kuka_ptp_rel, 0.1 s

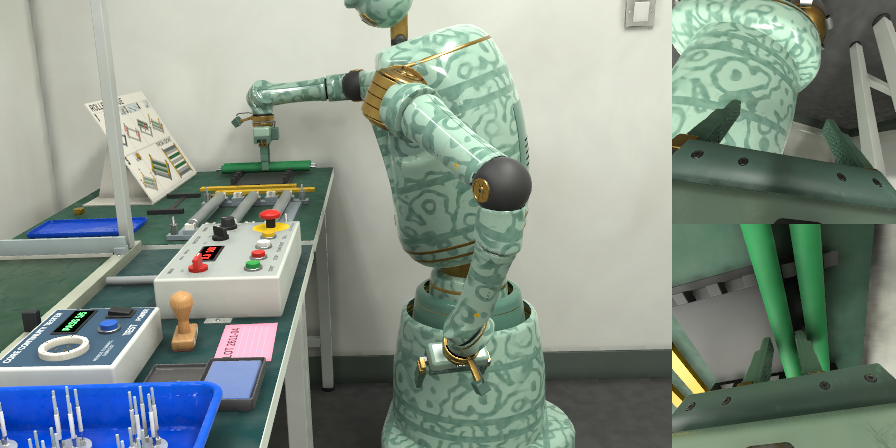R joints 101 53 -88 63 120 -104 33, 627 -447 793, 0 0 -100, 19 -98 0, 30. L joints -49 43 -19 96 141 -21 30, 28 258 485, 23 -59 -78, 93 37 -1, 110. Torso joints 166. Base. Camera -80 1602 1165, 23 -94 -25, -97 -22 -4

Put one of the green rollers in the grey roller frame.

R: PTP_REL {A1 -0.08, A2 0.04, A3 0.02, A4 -0.05, A5 -0.04, A6 0.03, A7 -0.10}
R: GRIP(15.4)
L: PTP_REL {A1 0.00, A2 -0.02, A3 0.02, A4 -0.03, A5 0.02, A6 -0.05, A7 -0.01}
